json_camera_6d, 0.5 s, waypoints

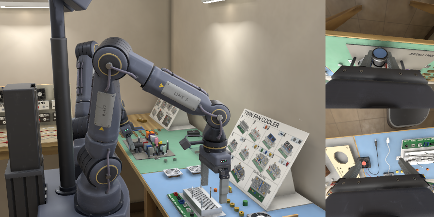R 145 232 1021, 0 98 21, -30 -20 93, 110. L -159 188 1804, 31 90 30, -31 -20 93, 42. Base. Camera 605, 0 -98 -21
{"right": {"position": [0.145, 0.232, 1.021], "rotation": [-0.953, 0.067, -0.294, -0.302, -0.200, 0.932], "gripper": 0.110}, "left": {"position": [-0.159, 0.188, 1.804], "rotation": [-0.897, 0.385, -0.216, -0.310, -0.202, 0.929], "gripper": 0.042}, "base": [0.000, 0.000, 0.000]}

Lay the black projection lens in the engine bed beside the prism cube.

{"right": {"position": [0.145, 0.232, 1.021], "rotation": [-0.953, 0.066, -0.294, -0.301, -0.200, 0.932], "gripper": 0.110}, "left": {"position": [-0.159, 0.200, 1.806], "rotation": [-0.897, 0.386, -0.215, -0.310, -0.202, 0.929], "gripper": 0.032}, "base": [0.000, 0.000, 0.000]}
